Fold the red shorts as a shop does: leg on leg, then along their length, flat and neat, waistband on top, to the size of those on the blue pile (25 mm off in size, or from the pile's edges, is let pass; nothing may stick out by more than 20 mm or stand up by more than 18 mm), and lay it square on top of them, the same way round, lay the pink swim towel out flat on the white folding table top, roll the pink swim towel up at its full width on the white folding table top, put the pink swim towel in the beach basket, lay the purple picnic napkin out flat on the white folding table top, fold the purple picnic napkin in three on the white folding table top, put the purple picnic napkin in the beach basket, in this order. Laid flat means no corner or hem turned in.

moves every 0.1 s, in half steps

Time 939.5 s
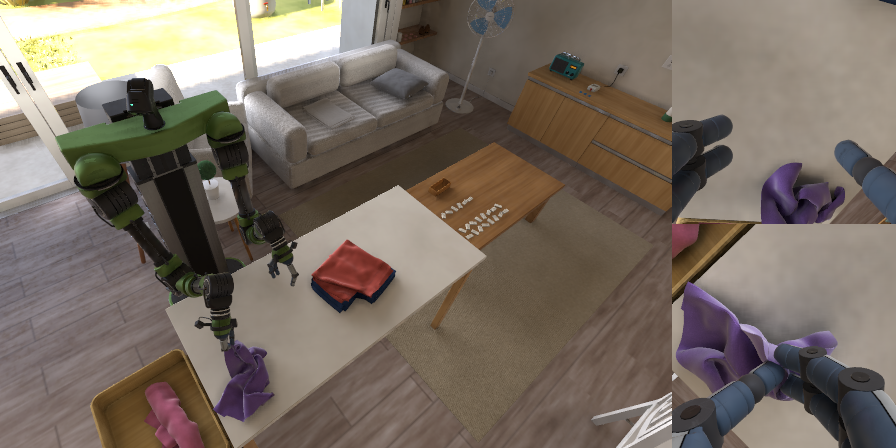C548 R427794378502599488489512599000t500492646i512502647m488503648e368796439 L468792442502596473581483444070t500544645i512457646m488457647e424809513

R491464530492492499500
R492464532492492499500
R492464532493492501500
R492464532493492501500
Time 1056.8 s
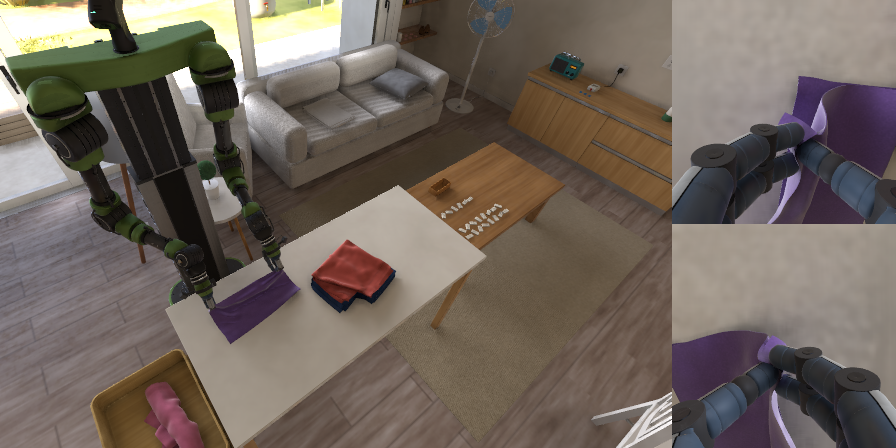C548 R396818426503600496443505582000t500488645i512499646m488500646e307750478 L453818472504600496571495430000t500517643i512505644m488504644e396749561

R482526516 L486524514503502500500
R482526516501500502500 L487524513
R482526516 L484524512501502502500
R484526515503500500500 L484524512502500503500
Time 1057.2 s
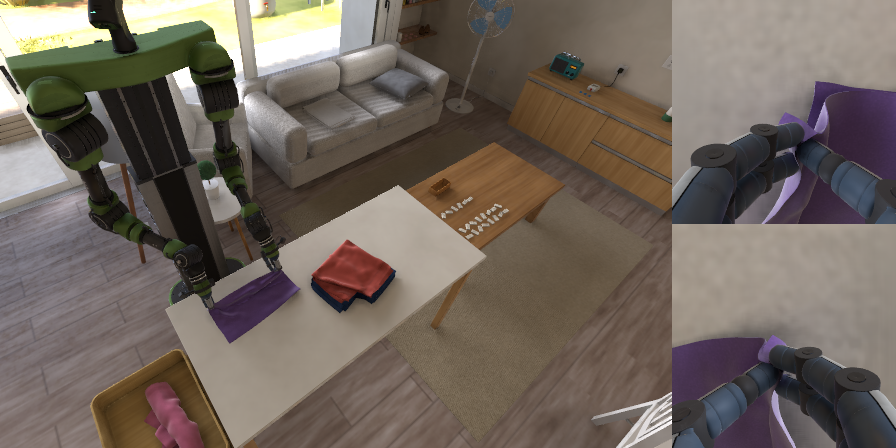C548 R393822429502600497443504582000t500488645i512499646m488500646e304750478 L451822475504600497570496429000t500517643i512505644m488504644e396748562

R482526516503500500500 L484524512
R482526516504500502500 L486524511502500503500
R482526516 L486524514501502502500
R484524515 L486524514501502502500
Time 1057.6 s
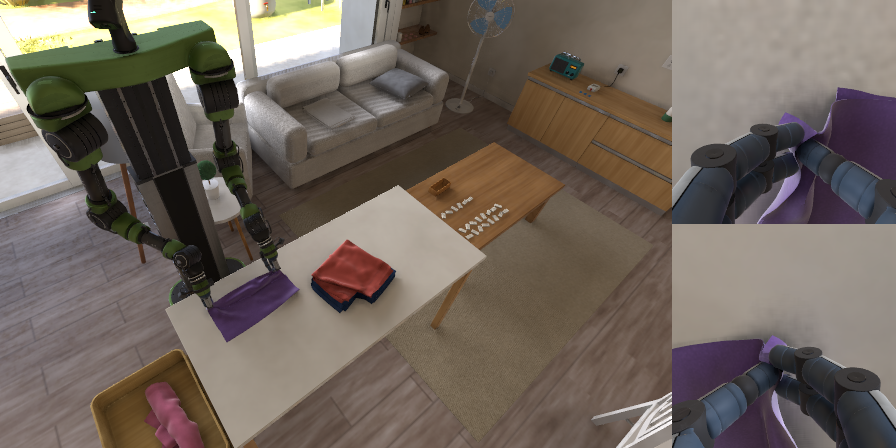C548 R391826432501600498443502582000t500488645i512499646m488500646e302749479 L449826477502600498570497429000t500517643i512505644m488504644e395748563

R481524515504498502500 L486522514502502503500
R481524515505496503500 L484522512504502502500
R480526516505496503500 L484524512505504503500
R481524515505496503500 L484524512505504503500
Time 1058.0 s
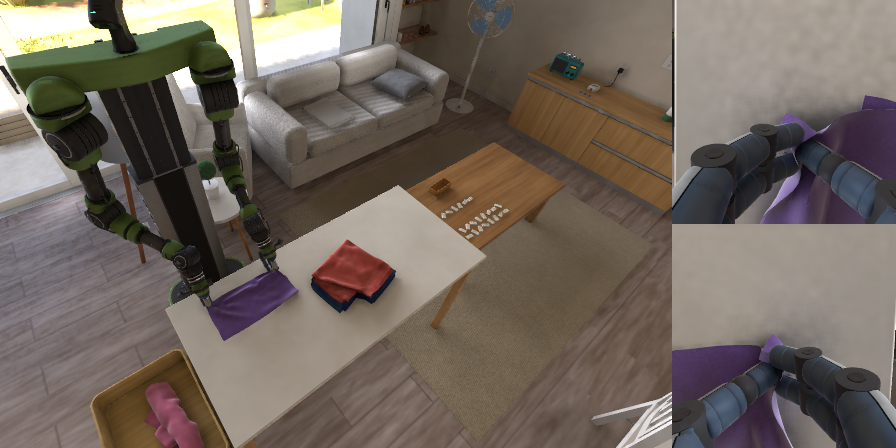C548 R388830435500600500442500581000t500488645i512499646m488500646e301749479 L446829480501600500569499428000t500517643i512505644m488504644e395748565

R486518511
Li500507496
L497504500
hold
